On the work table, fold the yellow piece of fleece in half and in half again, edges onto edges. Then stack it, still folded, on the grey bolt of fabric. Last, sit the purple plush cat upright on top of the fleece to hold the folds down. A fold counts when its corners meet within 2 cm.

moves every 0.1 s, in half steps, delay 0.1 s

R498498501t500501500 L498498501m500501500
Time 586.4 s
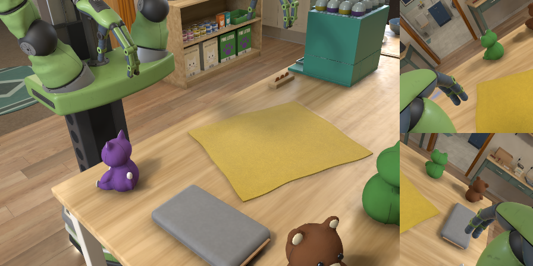C532 R446580461500600500569500427118t515472641i523610644m506610644e346493519 L545577523500600500431500572118t515527641i523390644m506390644e490495626

R508510509500502500500t500506502i500494500m500494500 L505512504500502500500t500495502i500506500m500506500
R523530521500506500500t500511502i500488500m500488500 L511532507500506500500t500489502i500512500m500512500
R542554537500510500500t500511504i500488500m500488500 L524558511500510500500t500489502i500512500m500512500
R559572548500514500500t500512501i500488500m500488500 L533576515500514500500t500491503i500512500m500512500
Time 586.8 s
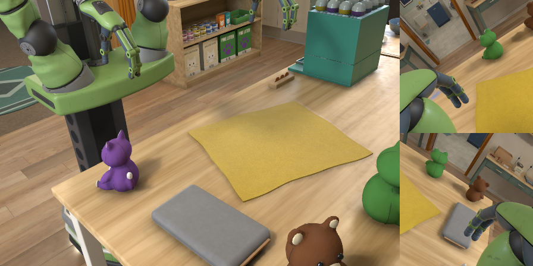C532 R449584463500600500567500426103t515482644i523599644m506600644e350493518 L547581524500600500433500574102t515518643i523401644m506400644e491496626

R568584556500516500500t500510500i500488500m500488500 L538588516500516500500t500490500i500512500m500512500
R574590562499516498500t500506498i500488500m500488500 L539594518500516500500i500512500m500512500
R573592563499516498500t500505499i500495500m500495500 L539598518500516500500i500505500m500505500
R573592563499516498500t500505501i500500499m500500499 L541596517499516498500t500496500i500504500m500504500
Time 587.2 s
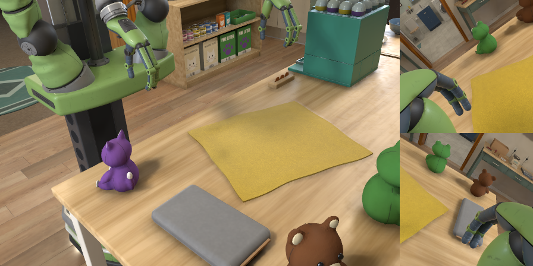C532 R461598472500600500560500420082t515490645i523586644m506587644e365492515 L554596526500600501440499580081t515509646i523414644m506414644e497499622

R573592563500518500500t500506502i500495499m500498499 L539598518497518499500t500495502m500501500
R573592563500518500500t500499497i500497500m500497500 L539598518498518501500t500488504i499511499m500506499
R574592562500518500500t500500499 L539596518498518501500t500501498i500501500m500501500
R573592560499518498500t500499499i500497501 L541596517500516500500t500500496
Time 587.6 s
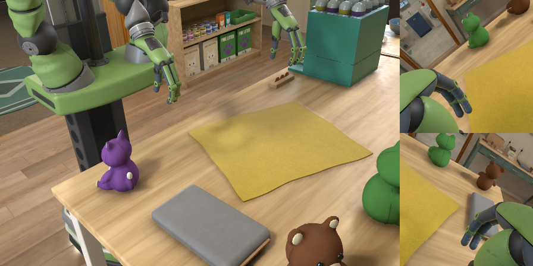C532 R473613482499600500552501414078t515492644i523584643m506585643e387495516 L560612529500600500448500586068t515502648i523421643m506417643e507505620

R572592559499518498500t500516504i499488499m500494499 L541596517499516498500t500497499i500503500m500503500
R570590560499516498500t500501499i500501500m500499500 L538596516500516500500t500504498i500498500m500499500
R566584556499516498500t500497498m500501500 L536588515499516498500t500501499
R557572549499514498500t500490497i501507501m500503501 L532576513500514500500t500501499i500501500m500500499
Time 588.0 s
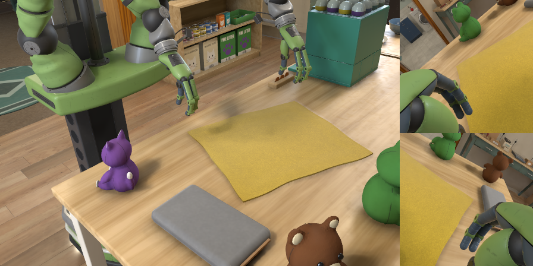C532 R485628491500600500543500410071t515496645i523582644m506583643e408501520 L567628531500600500456500590075t515507644i523417644m506416643e519515620

R541552536t500501499i500503500 L521554511499510498500t500485503i499511498m500506499
R522530519t500503500i500501500 L510530505t500500499i500499500m500499500
Lt500497500i500497500m500499501
R499502503 Lt500505498i501492501m500496501
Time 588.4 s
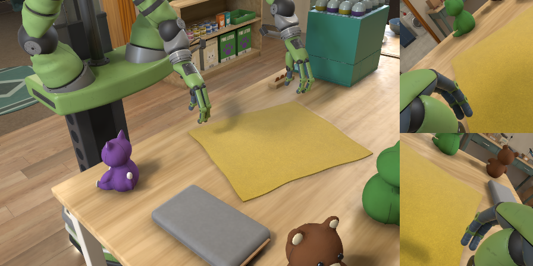C532 R490635496500600500540500408072t515498644i523584644m506584644e417506523 L570635532500600500460500592068t515501645i523419643m506417643e524520621

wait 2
Li500499500m500499500
hold
R496498500 L496496500
R494496499 L494494499
hold
R496498500
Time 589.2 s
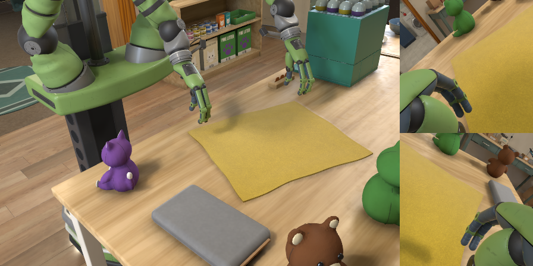C532 R490635496500600500540500408072t515498644i523584644m506584644e417505523 L570635532500600500460500592071t515502645i523416644m506415644e524520621

hold
hold
hold
R496522500 L498522501
R495546503500502500500 L498546501500502500500
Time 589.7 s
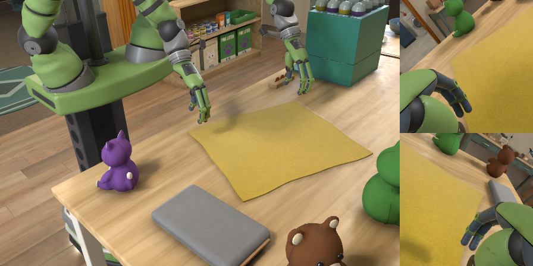C532 R490635496500600500540500408072t515498644i523584644m506584644e417506523 L570635532501600500460500592071t515502645i523416644m506415644e524520621

R495568503 L497568502
R495572503 L498574501
R494564501e549534510 L497564502
R496550500e539528509 L496550500
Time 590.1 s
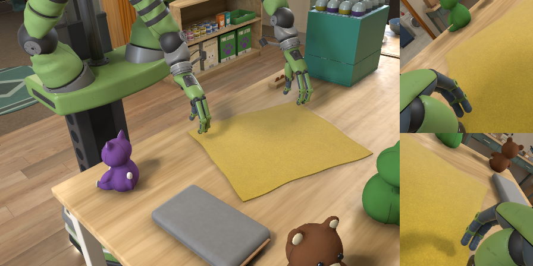C532 R489647496500600500539500408072t515498644i523584644m506584644e425511524 L570647532500600500461500592071t515502645i523416644m506415644e528526618

R497530502 L496528500500500500500
R498514501
hold
hold
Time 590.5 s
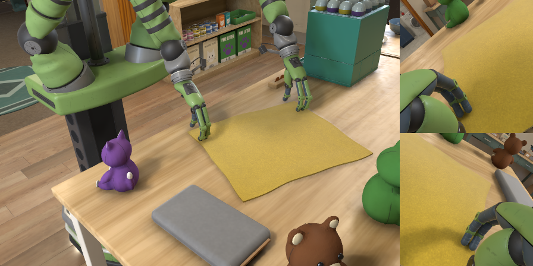C532 R489650496500600499539499408072t515498644i523584644m506584644e428513525 L570650532500600499461501592071t515502645i523416643m506416643e529527616

hold
R497502499t500506501i500494500m500494500 L497500499t500494501i500505500m500505500
R497500499t500511501i500489500m500489500 Lt500489501i500511500m500511500
Rt500512501i500488500m500488500 Lt500488501i500512500m500512500
Rt500512501i500488500m500488500 L497500502t500488501i500512500m500512500
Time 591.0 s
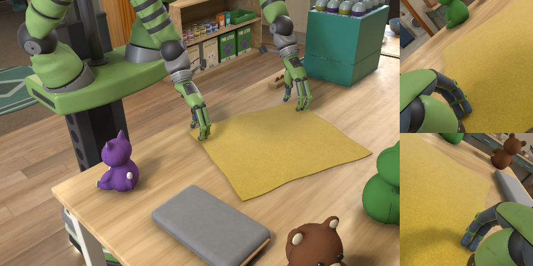C532 R490650496500600499539499408057t515506646i523578644m506577644e428513525 L570650532500600499461501592056t515494646i523422643m506422643e530528616

Rt499512500i500488500m500488500 Lt500488500i500511500m500511500
Rt499512500i500489500m500488500 Lt500488500i500511500m500511500
Rt500512500i500489500m500488500 Lt500488500i500511500m500512500
Rt500511499i500489500m500488500 Lt499489499i500511500m500512500
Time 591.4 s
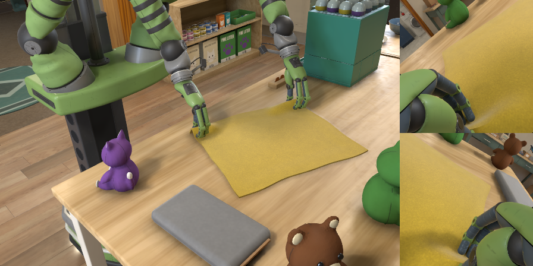C532 R490650496500600499539499408027t515522647i523564644m506563644e428513525 L570650532500600499461501592027t515478647i523436643m506436643e530528616

Rt500505500i500489500m500490500 Lt499495499i500511500m500511500
Rt500505500i500495500m500495500 Lt500495499i500504500m500505500
Rt500501500m500496500 Lt500499500i500505500m500504500
Rt501513500i499495498m500497498 Lt500493500i499503499m500501499
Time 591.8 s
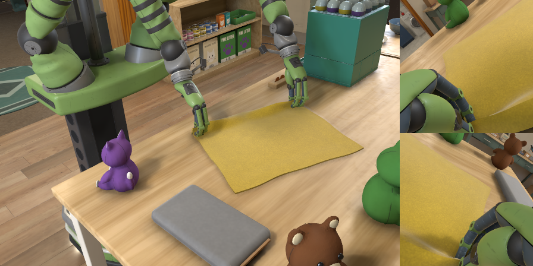C532 R490650496500600499539499408013t515527646i523555644m506554644e428513525 L570650532500600499461501592009t515469646i523445644m506446644e530528616

Rt502525498i498488495m500493496 Lt501483499i498509497m500505498
Rt502534495i497482492m499491495 Lt502474497i498513494m500507496
Rt502529495i497484493 Lt502478497i498512495m500506497
Rt502527496 Lt502481498i498510496
Rt502523497i497487495m500492497 Lt501484498i498509497m499505498
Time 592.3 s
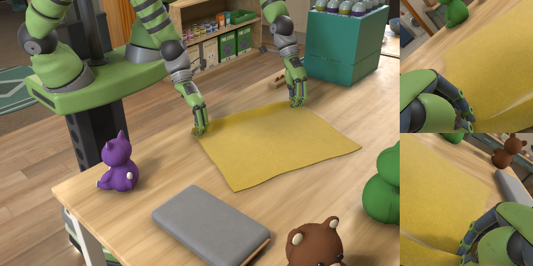C532 R490650496500600499539499408005t514534647i522554643m506553643e428513525 L570650532500600500461500592004t515466646i523447643m506446643e530528616

Rt502521497 Lt501486498i499508497
R496500500i498488495m500493497
Rt502520497 Lt501487498
Lt501488499i499507498m500505499
Rt502519498 Lt501489499i499506498
Ri499489496 Lt501491499i499505498m500504499
Rt502518498m500494498 Lt501492500i499504499
Lt500494500m500503499
R497494502 L494494509t500495500i500503500
R495482508i498490496 L489482521i500503499
R493466511t501517498 L482466535t501492499i499504498
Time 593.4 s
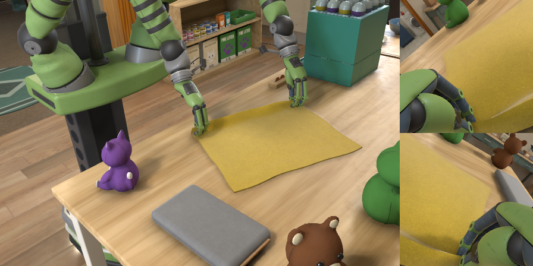C532 R489650496500600499539499408005t515533647i523553643m506553643e428513525 L570650533500600500461500592006t515467646i523447644m506447644e529527617

R493450516 L476448548
R492436517500496500500t501516498i498491496 L473434555500496500500t501493500
R492424517500490500500 L473424555500490500500i499504499
R492420517501484502500 L476420545500484500500t500495500
